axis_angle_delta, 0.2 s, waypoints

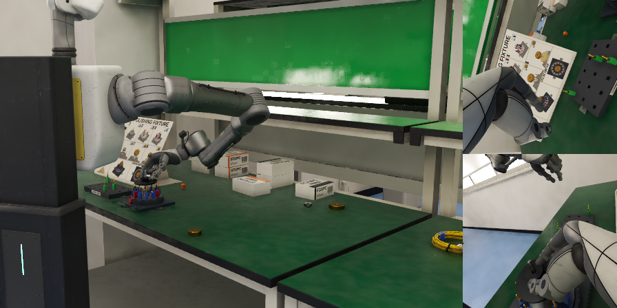R 458 -42 102, -75 25 -61, 32 95 0, 14, tips 15 28 134, 16 69 135, 7 48 68, -11 47 60. L 558 301 180, 44 26 -86, -64 76 -9, 10, tips 15 -32 134, 17 -70 135, 7 -47 80, -11 -44 71. Base. Camera -1227 -861 515, 94 28 -18, 28 -96 0

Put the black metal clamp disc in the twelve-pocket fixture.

right position: -0.1 0.0 -1.5; rotation: -0.75 -0.21 -0.63 0.1; gripper: 0.0; thumb: -0.3 2.0 -0.6; index: 0.3 -1.9 -0.7; middle: 0.0 0.0 0.0; ring: 0.0 0.0 0.0
left position: 0.0 0.0 0.0; rotation: 0.99 0.17 -0.02 0.1; gripper: 1.0; thumb: 0.0 0.0 0.0; index: 0.0 0.0 0.0; middle: 0.0 0.0 0.0; ring: 0.0 0.0 0.0
base: 0.0 0.0 0.0
